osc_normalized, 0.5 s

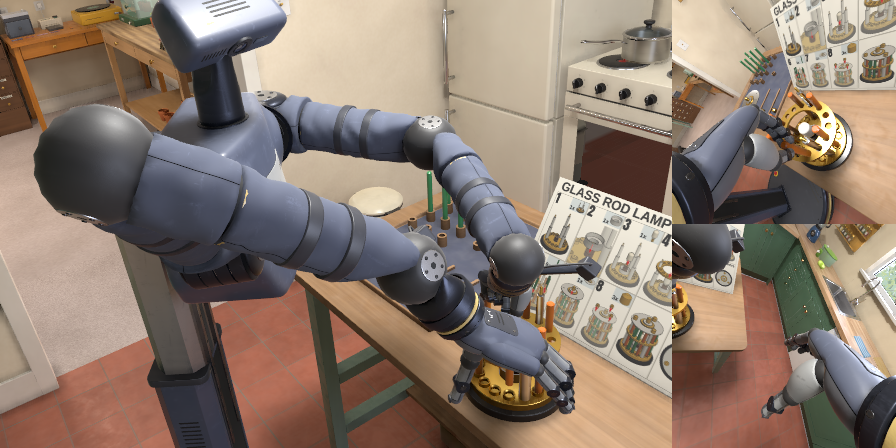R 413 -372 338, 0 0 -100, 100 0 0, 96, tips 15 -12 123, 21 106 124, 4 106 125, -13 107 122, -28 104 102. L 485 -82 205, -3 2 -100, -11 -99 -1, 4, tips 15 -36 125, 24 -55 125, 6 -56 126, -10 -43 56, -22 -42 51. Base. Camera 287 -917 892, -8 87 -49, 99 3 -11

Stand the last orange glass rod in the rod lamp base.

[0.000, 0.000, 0.000, 0.000, 0.000, 0.000, -1.00, 0.000, 0.000, 0.000, 0.000, 0.000, 0.000, 0.000, 0.000, 0.000, 0.000, 0.000, 0.000, 0.000, 0.000, 0.000, 0.002, 0.005, -0.165, 0.013, 0.002, 0.000, 1.00, 0.000, 0.000, 0.000, 0.000, 0.000, 0.000, 0.000, 0.000, 0.000, 0.000, 0.000, 0.000, 0.000, 0.000, 0.000, 0.000, 0.000, 0.000]
